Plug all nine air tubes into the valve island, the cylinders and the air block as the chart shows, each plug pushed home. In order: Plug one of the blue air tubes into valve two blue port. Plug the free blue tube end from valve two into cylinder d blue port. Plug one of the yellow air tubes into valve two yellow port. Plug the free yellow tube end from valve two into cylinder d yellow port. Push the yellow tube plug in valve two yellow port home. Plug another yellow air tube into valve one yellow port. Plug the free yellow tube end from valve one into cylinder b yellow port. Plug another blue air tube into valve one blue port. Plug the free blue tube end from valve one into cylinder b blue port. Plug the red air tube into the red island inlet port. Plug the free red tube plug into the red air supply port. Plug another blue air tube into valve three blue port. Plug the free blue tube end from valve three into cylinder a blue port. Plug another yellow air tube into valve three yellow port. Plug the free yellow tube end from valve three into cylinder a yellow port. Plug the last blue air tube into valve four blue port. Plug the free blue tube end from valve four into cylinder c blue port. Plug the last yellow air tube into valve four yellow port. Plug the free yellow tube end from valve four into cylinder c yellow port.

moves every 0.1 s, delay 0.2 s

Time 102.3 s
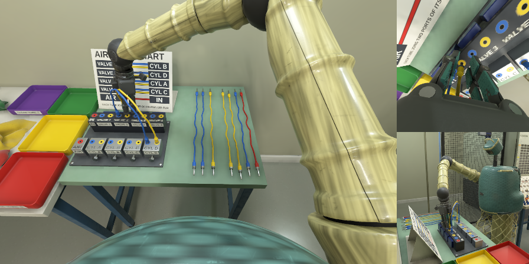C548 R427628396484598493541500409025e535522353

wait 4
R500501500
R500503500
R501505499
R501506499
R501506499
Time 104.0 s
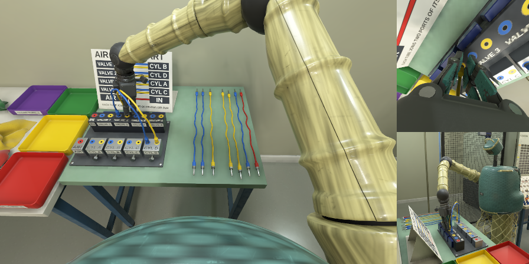C548 R427631397483598493541500409012e536524354

R501506500500500499500
hold
hold
hold
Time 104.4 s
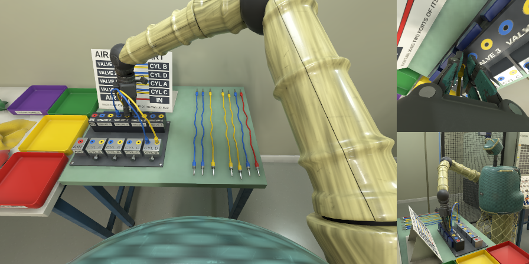C548 R427632397483598493540500409012e535524354

R501506500
R501507500
R501508500
R501509500
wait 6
R501507500
R501505500
R501502500
R501500500
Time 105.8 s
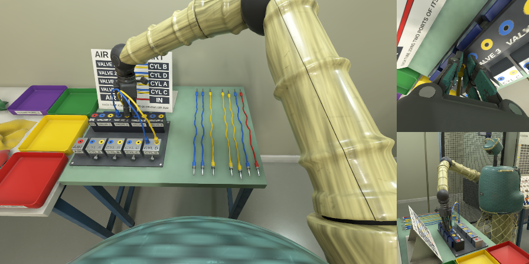C548 R427632397483598493540500409012e536524354

R501497500
R500495500
hold
R501495500
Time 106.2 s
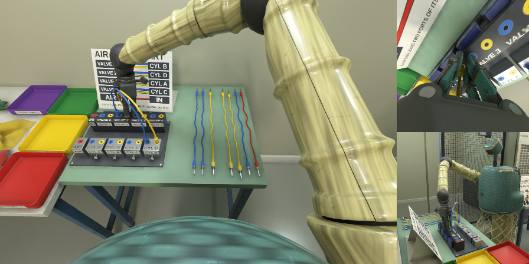C548 R428632396484598493540500409012e535524354

R501495500
hold
hold
R501495500
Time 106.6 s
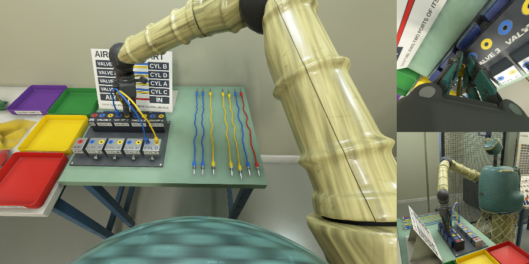C548 R427632396484599493541500409012e535524353

R501494500
R501494500
hold
hold
hold
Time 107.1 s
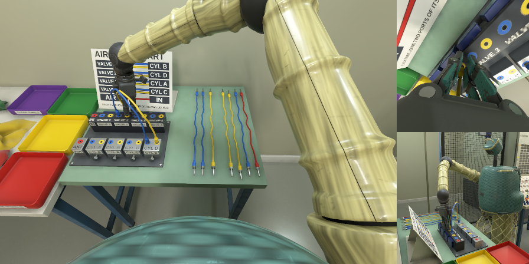C548 R428631396484599493541500409012e535523353

hold
R501492499
R501487499
R501485500
R500484500
R500487500
